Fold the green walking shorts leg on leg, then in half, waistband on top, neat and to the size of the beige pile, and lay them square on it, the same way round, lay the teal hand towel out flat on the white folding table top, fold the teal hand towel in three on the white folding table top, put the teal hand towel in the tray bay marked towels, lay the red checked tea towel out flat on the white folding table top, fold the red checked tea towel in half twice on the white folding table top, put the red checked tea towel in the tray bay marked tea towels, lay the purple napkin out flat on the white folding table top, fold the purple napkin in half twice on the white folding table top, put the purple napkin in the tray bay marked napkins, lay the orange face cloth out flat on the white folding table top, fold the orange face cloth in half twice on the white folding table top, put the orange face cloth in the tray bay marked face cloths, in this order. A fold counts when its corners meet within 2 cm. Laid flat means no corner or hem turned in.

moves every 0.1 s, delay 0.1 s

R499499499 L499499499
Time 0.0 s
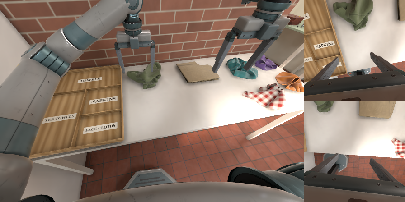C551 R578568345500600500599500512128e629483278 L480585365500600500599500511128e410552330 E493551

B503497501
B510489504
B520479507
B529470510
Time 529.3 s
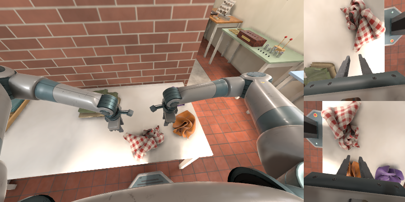C551 R516659332499600509490491599035e603580333 L453660322499600509510509401035e374559312 E493551

R460521478498500500500 L540519483498500499500
R474512486 L526512489
hold
hold
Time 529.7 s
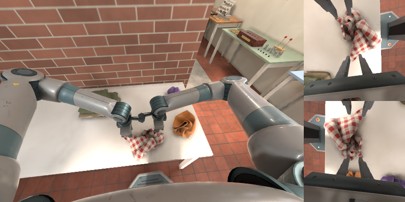C551 R504666326499600507490493599035e588588337 L465666318499600507511507401035e387567320 E493551

hold
hold
hold
R501499504500502500500 L497499500500496500500
R503499508500504500500 L493499501500491500500
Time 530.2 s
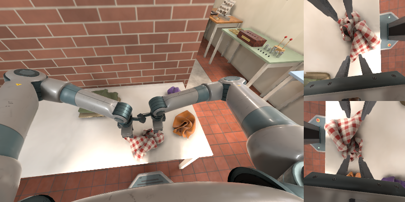C551 R504666326499600507490493599035e587588337 L466666317499600507511507401035e388568320 E493551

R505500512500507500500 L487500503500485500500
R507501514500509500503 L484501504500481500503
R508502515500510500500 L482502505500478500500
R508502516500511500496 L481503505500477500494
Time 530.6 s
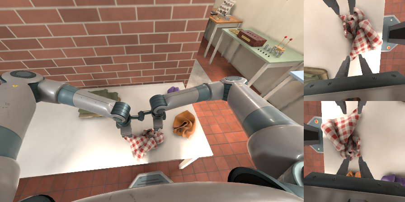C551 R505667330500600507497493600038e589588336 L462666319498600507526507404038e383570317 E493551

R507503516501511500500 L481504505500477501500
R507504515501511500500 L482505504500477501500e487505491
R506506514500511500500 L483506503500477500500e488505491
R506507513500511500500 L484507503500477500500e488506490
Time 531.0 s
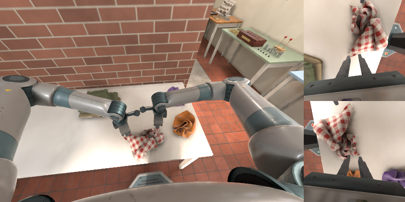C551 R507668334500600507508493599032e591588336 L457668320497600506546507412032e380571315 E493551

R506508513500511500500 L485508503500477500500
R505508513500511500497 L485508504500477500497
R505509511500511500500 L486509503500477500507
R505510510501511500500 L488510502501477500500
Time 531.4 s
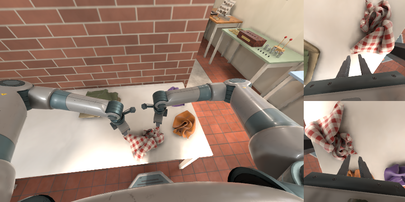C551 R509671339501600506519494598029e592590335 L452671321495600505567507426029e376574312 E493551

R505510509501511500500 L489511501501476500500
R505511508501511500500 L490512501500476500500
R505511508500511500500 L491513501500477500500
R504512507500511500497 L491513501500477500497
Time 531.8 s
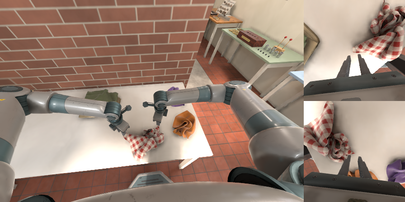C551 R510675342502600507532493594029e592593333 L448675322494600503585507448029e373579308 E493551

R504513507500511500500 L492513502500477501500e498512495
R503515506500511500500 L493514501500477501500e499512496
R503516504500511500500 L495514501500477500500e500513496
R502516503501511500500 L496515500501477500500e500514495
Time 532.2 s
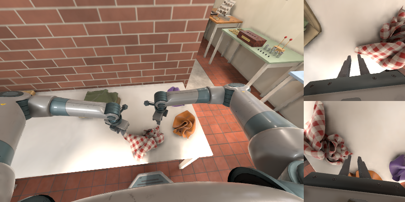C551 R511678344503600506542493590026e593595332 L446678323493600502594507468026e372582306 E493551

R501515502501511500500 L497515500501476500500
R501515501501510500503 L498515499501477500503
R501517501500508500500 L499516500500483500500
R501519501500505500495 L500519499500490500497
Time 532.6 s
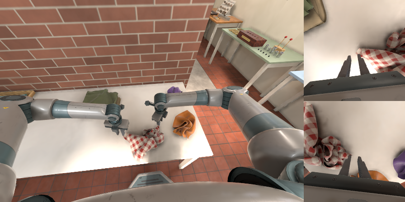C551 R512683345504600506552493585030e592598331 L445683323493600500599507493028e372586305 E493551

R500522501 L501522500
R500523499 L502524500
R500522499 L502523500
R501518499 L501520499
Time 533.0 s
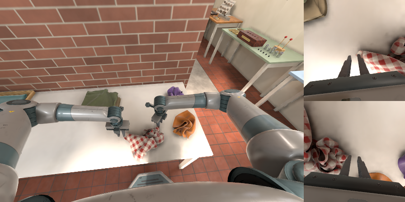C551 R512690346504600505556493582025e591602329 L445689324493600500600507502025e373591303 E493551

R501512499
L500506499
hold
hold
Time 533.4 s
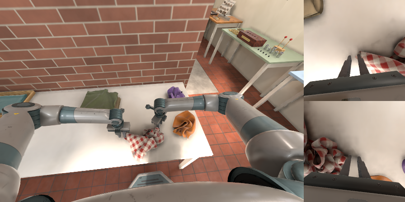C551 R512694346504600506556493582024e590604329 L445694324493600500600507502024e374593303 E493551

hold
R505502507e502496502 L493503499
R510502515e504493502 L484503499
R517502524 L475502498
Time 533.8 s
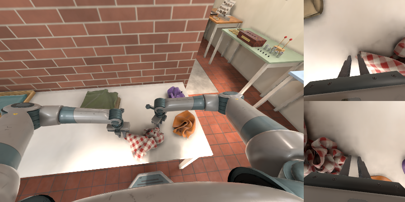C551 R512694347504600505556494583025e590604329 L444694324494600500600506501025e374593303 E493551

R520502528 L468502497
R521503528 L468502497e481491487
R520503526 L470502497e483491489
R518502522 L476502498
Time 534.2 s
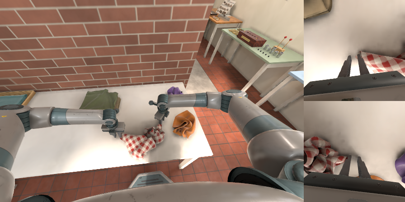C551 R517694355503600505556494583025e593601330 L436694324494600500600506502025e368591299 E493551

R514501517 L481502498
R509497512 L487498498
R505492507 L492493498
R501487502 L496487498
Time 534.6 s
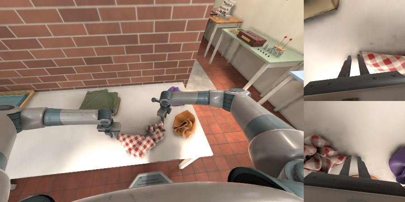C551 R522693360504600505556494583025e595599329 L430693323493600500600507502025e364588295 E493551

R499483499 L499483499
L500485498
R501492498
R501496499
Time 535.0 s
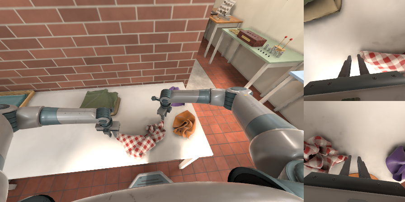C551 R521690360504600506556493582025e596598330 L430690323493600500600507502025e363586295 E493551

hold
hold
hold
R500499498500496500500 L501499499500504499500
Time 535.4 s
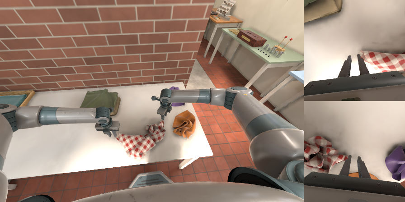C551 R521689360504600506556493582025e596597330 L430689323493600500600507502025e363586295 E493551

R500499497499492501504 L502500499500509499504
R499499495498486501500 L504500499499515498500
R498500494497483501500 L506500499499519498500
R497500494497480501500 L507500499499522497500
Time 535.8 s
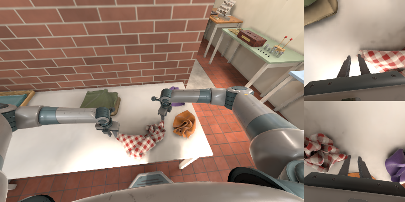C551 R521689359503600504546495589029e596596330 L431689323495600500599505489029e363585296 E493551

R497500493497480501500e496493504 L507500499499523497500e503493506
R497500493497479501500 L507500498499523497500
R497500493497479501500 L506500499499523497500
R498501493497479501500 L506500498499524497500
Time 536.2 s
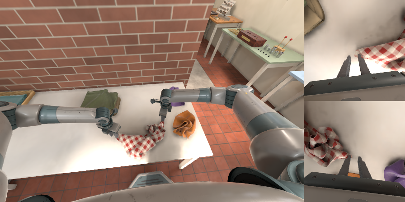C551 R520690358501600502528498596029e596595331 L433690323497600500595502468029e363584297 E493551

R497500494497479501505 L506501499499524497505
R498500494497479501500 L507501498499524497500
R497500494497480501497 L506501498499523497497
R498499495498482500500 L506500498499520498500
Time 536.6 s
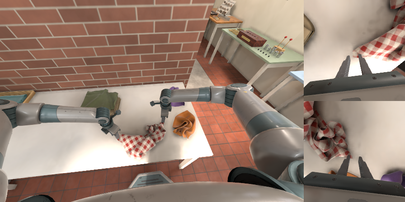C551 R519690356500600498503502600032e595594332 L435690322501600498581498442032e364583298 E493551

R498499496498486500500 L505499499499516498500
R499499497499491500500
R500499498
L501500499500502500500
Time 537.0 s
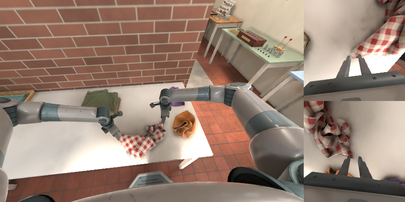C551 R519690355501600497491503600031e594593332 L436690322502600497573497431031e364582299 E493551

hold
hold
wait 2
R501504497 L501503498e502500503
R501508495 L501507498
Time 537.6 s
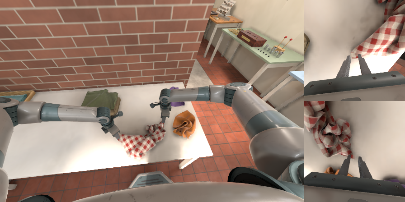C551 R519690355500600497490503599031e594593332 L436691322502600497572497431031e365582299 E493551

R502512493 L500511498
R502512493 L499512498
L499509498
R501505496
